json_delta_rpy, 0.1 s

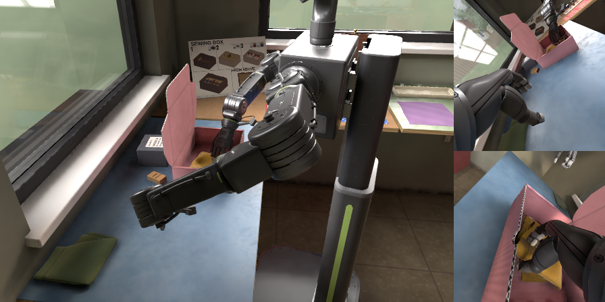R 344 -5 35, 0 0 -100, 11 99 0, 42, tips 12 12 104, 17 67 106, 4 67 105, -11 67 103, -23 68 92. L 313 455 153, 16 -20 -97, -58 77 -26, 56, tips 13 -5 105, 18 -74 106, 4 -74 105, -11 -74 102, -23 -76 91. Base. Camera -118 1001 753, 35 -78 -52, -91 -41 -1

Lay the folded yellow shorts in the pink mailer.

{"right": {"position": {"x": -0.1, "y": 0.1, "z": -0.7}}, "left": {"grip": 0.69}}
